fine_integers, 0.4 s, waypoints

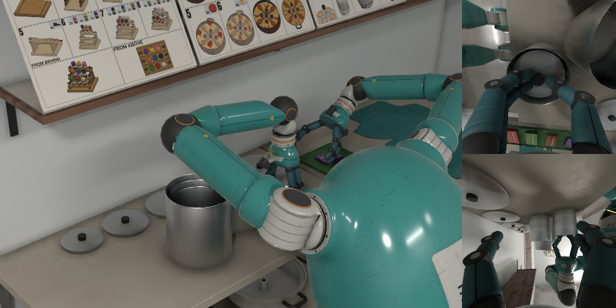R 470 -279 120, 0 82 -57, -100 0 0, 119, tips 0 -69 146, 12 67 147, -12 67 147. L 360 -47 111, -6 0 -100, 100 0 -6, 18, tips 0 18 146, 12 -16 147, -12 -17 147. Base. Camera -751 1185 1110, 64 -60 -47, -68 -73 1
47034,-27897,12018,-16384,16474,8561,11867,0,-6857,14578,1151,6709,14674,-1152,6732,14693,36028,-4693,11103,-21941,-21882,730,1772,0,1838,14551,1151,-1602,14697,-1152,-1685,14679,0,0,0

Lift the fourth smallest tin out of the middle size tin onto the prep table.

47029,-27900,12026,-16384,16473,8559,11825,0,-6800,14582,1152,6718,14675,-1152,6679,14699,36003,-4696,10904,-21932,-21867,753,24,0,989,14313,1151,-819,14483,-1152,-834,14427,-2,26,0
